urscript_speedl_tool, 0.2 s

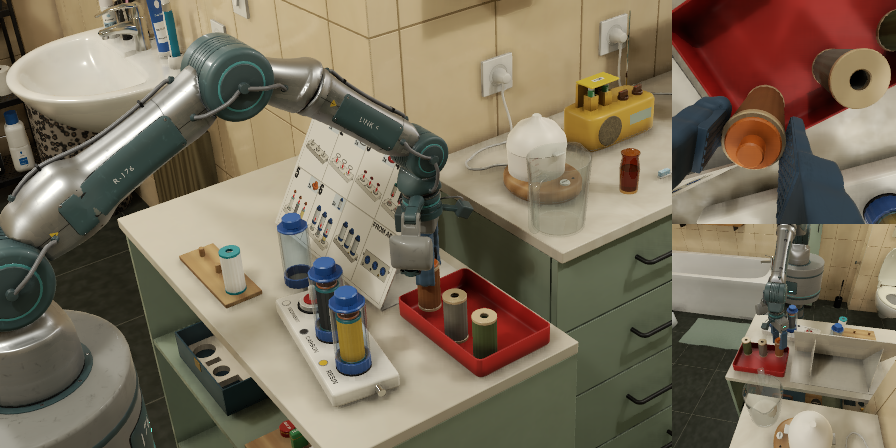R 63 956 1441, 0 100 0, -24 0 -97, 41. Base. Camera 1838, -5 50 86, 100 10 0

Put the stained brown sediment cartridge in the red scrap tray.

speedl(in_tool([-0.003, 0.009, 0.062, 0.00, 0.00, 0.00]), a=5)
rq_move(166)
set_base([0.000, 0.000, 0.00])
